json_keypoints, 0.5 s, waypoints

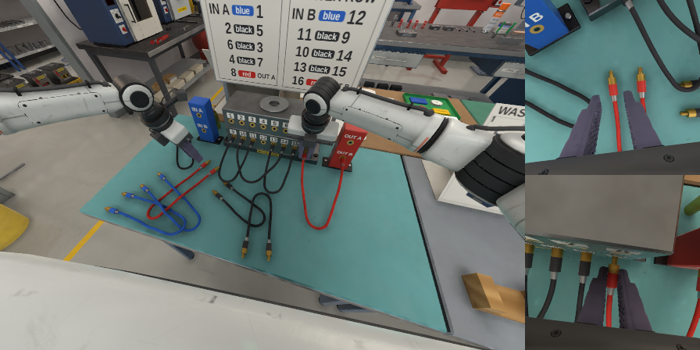R 597 -56 922, 29 -3 -96, -11 -99 0, 15. L 524 320 924, 24 -13 -96, -46 -89 0, 33. Base. Head 10 52. Camera 144 13 1362, 61 11 -79, 17 -98 0
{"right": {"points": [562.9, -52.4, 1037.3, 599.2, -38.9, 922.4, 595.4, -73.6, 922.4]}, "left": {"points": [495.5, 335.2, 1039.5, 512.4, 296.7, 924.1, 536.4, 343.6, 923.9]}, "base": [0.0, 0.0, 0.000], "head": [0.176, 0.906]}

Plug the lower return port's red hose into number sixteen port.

{"right": {"points": [566.9, -53.5, 1037.9, 603.0, -47.2, 923.3, 601.0, -67.1, 923.3]}, "left": {"points": [494.6, 334.4, 1040.1, 511.9, 296.1, 924.6, 535.5, 343.2, 924.6]}, "base": [-0.1, 0.0, 0.000], "head": [0.175, 0.905]}
